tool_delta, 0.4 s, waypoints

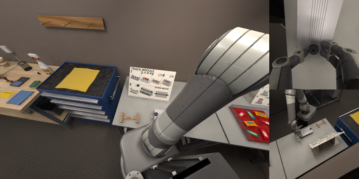R 385 702 285, 0 100 0, 7 0 100, 34, tips 0 -30 176, 30 27 178, 0 28 178, -30 124 157. Base. Camera 787, 0 78 63, 100 0 0

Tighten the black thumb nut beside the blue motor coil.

R504506500500500401499t500500500i500500500m500500500r500500500 B500500500
